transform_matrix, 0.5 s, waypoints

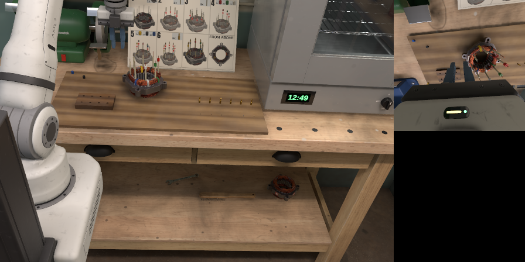R 625 -103 169, 0 0 -100, 2 -100 0, 18. Base. Camera -548 -306 767, 77 -6 -63, -1 -100 7
matrix: 1.000 0.017 -0.004 0.625 0.017 -1.000 -0.004 -0.103 -0.004 0.004 -1.000 0.169; gripper: 0.018
base: 0.000 0.000 0.000

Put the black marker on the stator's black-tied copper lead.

matrix: 1.000 0.017 -0.004 0.646 0.017 -1.000 0.001 0.023 -0.004 -0.001 -1.000 0.071
